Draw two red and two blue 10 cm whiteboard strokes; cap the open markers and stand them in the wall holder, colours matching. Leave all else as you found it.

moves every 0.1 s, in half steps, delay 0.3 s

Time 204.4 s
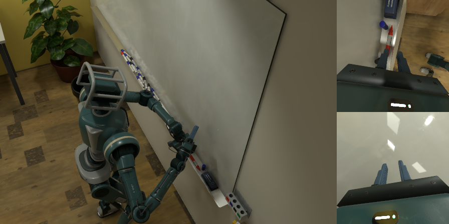C546 R546835541551453572510420441030e469884451 L542916565537592485413529459025e473864631

R534626440504522568500
R527630446503520572500e450534526
R520632454501518575500
R514632463500518577500
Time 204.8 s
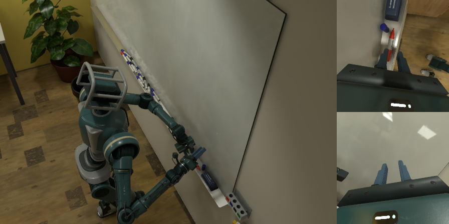C546 R554859526578481560536435433030e452890453 L544917564538591485414529458025e473864629

R511626472499520577500
R509622476498522578500
R510616480499526581500
R511610483499528581500
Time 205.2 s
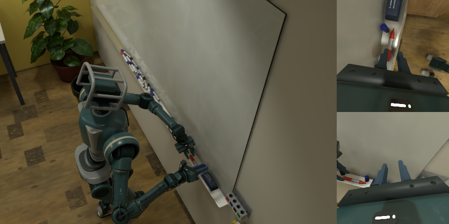C546 R558886518583526549556461427030e449895458 L544917564538591485414529458025e473864629

R516592487496530571500
R520574493495528562500
R519548496496522545500
R513526501496514528500
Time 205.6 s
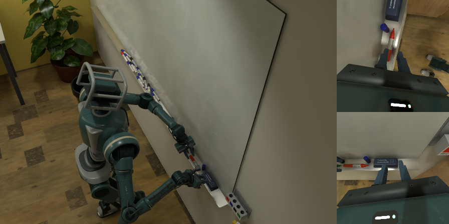C546 R561909515564568534553493415030e464896461 L544917564538591485414529458025e473864629

R506510502497506514500
R502504501
R500502500500500500500
R500500500
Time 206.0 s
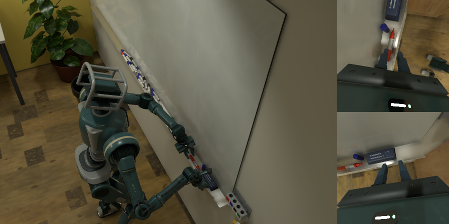C546 R564916514550583526543502410030e476895464 L544917564538591485414529458025e473864629

L502502501
L506514507
L513532516
L519550522
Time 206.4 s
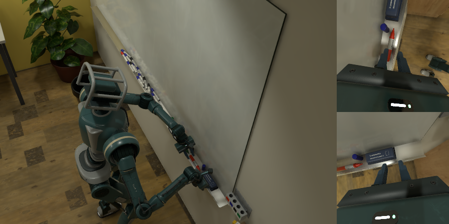C546 R564916514550583525543502410030e476895464 L544917564538591485414529458025e473864629

L525562525
L521558519
L517546513
L510530506499500497500
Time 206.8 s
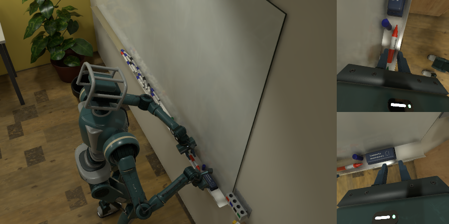C546 R564916514550583526543502410030e476895464 L548927568538591484414529458025e472868628

L507516503
L506508502
hold
L500502500500500500475
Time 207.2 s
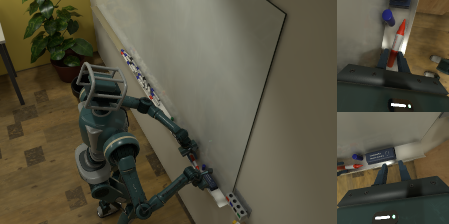C546 R564916514550583526543502410030e476895464 L551934570539591484414529458025e471871625

hold
hold
hold
hold
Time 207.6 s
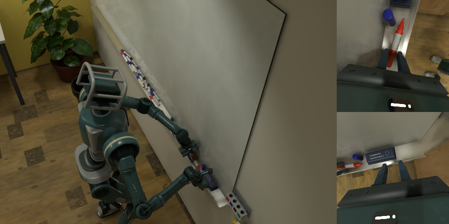C546 R564916514550583526543502410030e476895464 L551934570538591484414529458019e471871625

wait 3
L496486499
L493468497500498500500
L483446500497492501500
L473434509496484500500
